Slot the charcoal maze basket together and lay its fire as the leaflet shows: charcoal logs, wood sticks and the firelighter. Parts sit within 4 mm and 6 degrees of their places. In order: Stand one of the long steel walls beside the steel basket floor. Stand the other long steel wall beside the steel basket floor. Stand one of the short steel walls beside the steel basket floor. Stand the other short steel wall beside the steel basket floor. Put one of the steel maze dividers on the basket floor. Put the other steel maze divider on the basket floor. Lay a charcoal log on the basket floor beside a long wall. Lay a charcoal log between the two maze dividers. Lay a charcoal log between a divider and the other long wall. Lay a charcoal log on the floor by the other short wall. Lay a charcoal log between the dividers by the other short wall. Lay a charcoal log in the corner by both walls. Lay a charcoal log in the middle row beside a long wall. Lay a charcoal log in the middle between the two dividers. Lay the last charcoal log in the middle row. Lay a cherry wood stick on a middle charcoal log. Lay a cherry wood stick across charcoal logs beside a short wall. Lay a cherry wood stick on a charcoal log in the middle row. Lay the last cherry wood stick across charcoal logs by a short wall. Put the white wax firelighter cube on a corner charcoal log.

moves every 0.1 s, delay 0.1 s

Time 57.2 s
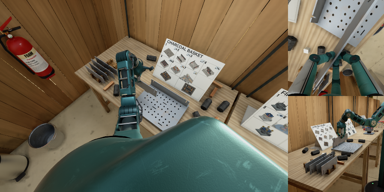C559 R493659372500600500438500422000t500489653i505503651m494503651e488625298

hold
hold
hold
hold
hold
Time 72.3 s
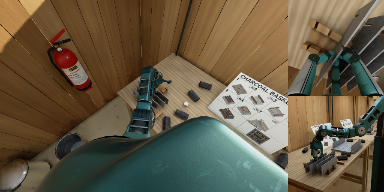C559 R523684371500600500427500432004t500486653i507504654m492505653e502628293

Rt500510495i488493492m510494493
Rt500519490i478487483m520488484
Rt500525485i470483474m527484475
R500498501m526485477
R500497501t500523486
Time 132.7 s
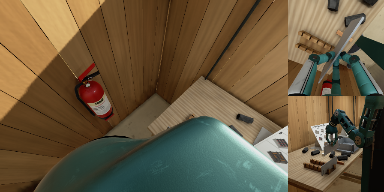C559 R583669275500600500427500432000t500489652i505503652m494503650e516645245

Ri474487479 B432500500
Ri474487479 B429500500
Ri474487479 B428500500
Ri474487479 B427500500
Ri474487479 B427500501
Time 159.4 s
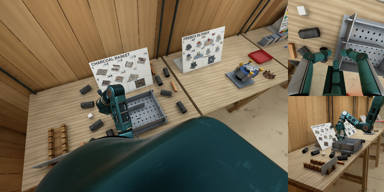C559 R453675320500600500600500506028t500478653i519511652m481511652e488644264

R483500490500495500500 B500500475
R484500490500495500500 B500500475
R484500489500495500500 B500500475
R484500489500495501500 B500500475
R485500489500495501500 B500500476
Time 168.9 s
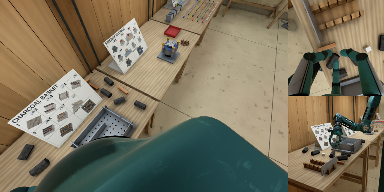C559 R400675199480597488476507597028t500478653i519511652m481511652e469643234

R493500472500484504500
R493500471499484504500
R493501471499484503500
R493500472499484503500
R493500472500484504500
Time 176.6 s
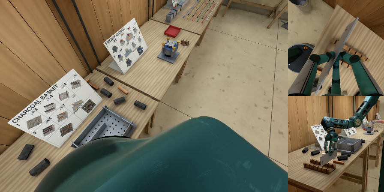C559 R390679166482594471414500552000t500489653i506503651m494503651e446628218

R501498500t501527483i478483481m521486483
Rt501527483i478482481m521486483
Rt501527482i478482481m521486483
R500498501499501500500t501527482i478482481m521486483
R500497503499502500500t501527482i479482481m521486483
R500496506500504500500t501527482i479482481m521486483
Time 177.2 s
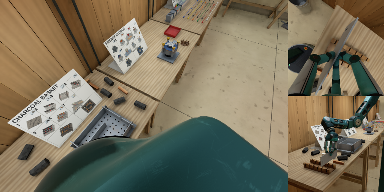C559 R390679166482594470415500553000t500489653i506503652m494503651e446629218

R500495509500507500500t501527482i479482481m521486483
R499493512500510500500t501527482i479482481m521486483
R498491515500512500500t501527482i479482481m521486483
R498490517500514500500t501527482i479482481m521486484
R498490519500515500500t501527482i479482481m520486484
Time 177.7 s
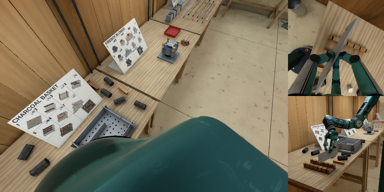C559 R389676172477594475426500568000t500489653i506503652m494503651e450633222

R498490519500516500500t501527482i479482481m520486484
R499491519500516500500t501527482i479482481m520486484
R500492521500515500500t501528482i479482481m520487484
R502493522500515500500t501528482i479482481m520487484
R503494522500516500500t501528482i479482481m520487484
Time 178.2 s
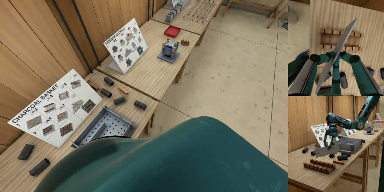C559 R388672183471594482448500585000t500489653i506503652m494503651e456637227

R505495523500516500500t501528481i479482481m520487484
R506496524500515501500t501528481i479482481m520487484
R507497526500515501500t501528481i480482481m520487484
R508497527500515500500t501528481i480482481m520487484
R508497527500516500500t501528481i480482481m520487484
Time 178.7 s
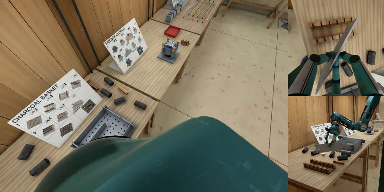C559 R391671196467594491474500597000t500489653i506503652m494503651e465642232

R509498527500516500500t501528481i480482481m520487484
R509498527500515500500t501528481i480482481m519487484
R508498526500515500500t501528481i480482482m519487485
R508497526501515500500t501528481i480482482m519487485
R508498527501515500500t501528481i480482482m519487485
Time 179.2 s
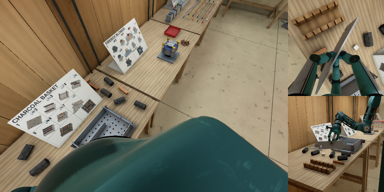C559 R396670211466594500502500600000t500489653i506503652m494503651e474645236

R508498527500516500500t501528481i480481482m519487485
R508498526500516500500t501528481i480481482m519487485
R509498526500515500500t500525485i474485478m524486480
R508497526500515500500
R508497526501516500500
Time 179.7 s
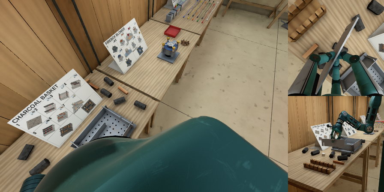C559 R400670225468594509530501596000t500489653i506503651m494503651e482647238

R508498526501516500500
R508498526500515500500
R509498526500515500500
R510498526500516500500
R508498519500512501500
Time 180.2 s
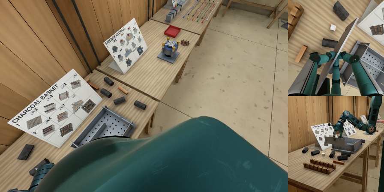C559 R404669239472594518555500583000t500489653i505503651m494503651e488647240

R504498509501506501500
hold
hold
Rt500525484
hold
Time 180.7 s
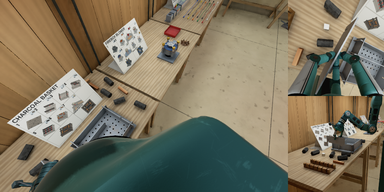C559 R405669241472594521560500580000t500489653i505503651m494503651e489648240

R502499502500501500500
R506498510500506500500
R510498518500512500500
R513498522500515500500
R514498521500516500500
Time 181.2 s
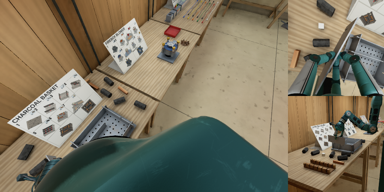C559 R409669247476594524570500571000t500489653i505503651m494503651e492648239

R516498521500516500500
R517498520500515501500
R517498519500515501500
R518499518500516500500
R518499519501516500500
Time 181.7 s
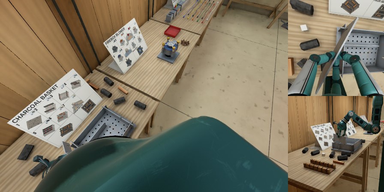C559 R417669258483594529587501549000t500489653i505503651m494503651e499648238

R517498519501515500500
R517498519500515500500
R517499519500516500500
R517499519501516500500
R518499519501515500500
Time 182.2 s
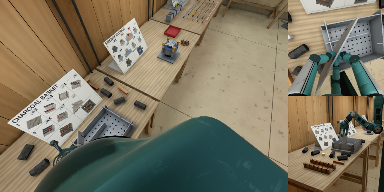C559 R427669268492594533598501522000t500489653i505503651m494503651e504647237

R518498519500515501500
R517498519500515501500
R517499519501516500500
R517499519501516500500
R516498519500515500500
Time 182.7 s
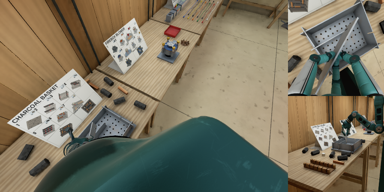C559 R436669278501594535600501494000t500489653i505503651m494503651e506647234

R516498519500515500500
R517499520501515500500
R517499520501516500500
R517499519500515500500
R516500518500514500500
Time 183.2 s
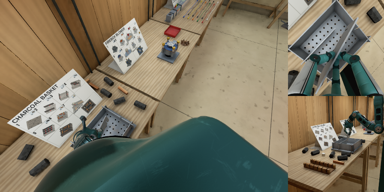C559 R445669289510594533594502467000t500489653i505503651m494503651e505647233

R516502517501513500500
R515504516501512500500
R515505515500510500500
R514506514500508500500
R511507511
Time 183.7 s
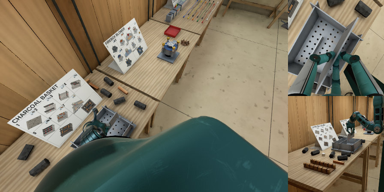C559 R453672297516594530586502449000t500489653i505503651m494503650e504647232

R508508507
R505506504501500500500
R503503502
hold
hold
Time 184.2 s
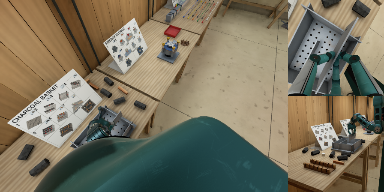C559 R456675299516594530585502448000t500489653i505503651m494503650e505647230

hold
R500499500
R501500500
R502502501
R503503501
R503502501501499500500
R502501500
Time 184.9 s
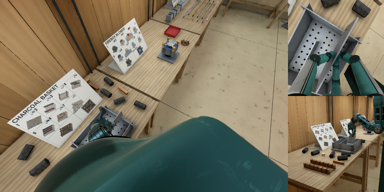C559 R457676300516594531586502448000t500489653i505503651m494503650e505647229

hold
hold
hold
R499499500499500501500
R499500500499500502500
R500501500
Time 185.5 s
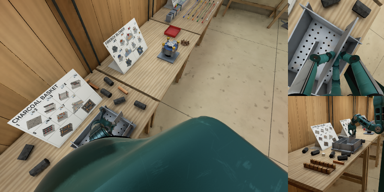C559 R457677300515594530586503448000t500489653i505503651m494503650e505647229

R500501499
R500502499
R500503499
R500503500
R500503500
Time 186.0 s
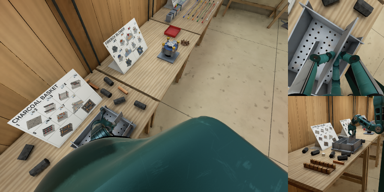C559 R457679300515594530586503448000t500489653i505503651m494503650e506646228

R500503500
R500503499
R500502499
R500502499
hold
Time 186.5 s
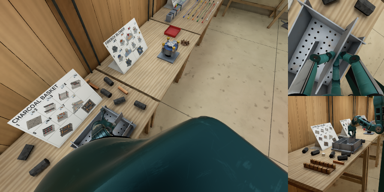C559 R456681300515594530586503448000t500489653i505503651m494503650e507646227

hold
R500498500
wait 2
R500500500
R500502500
R500505499
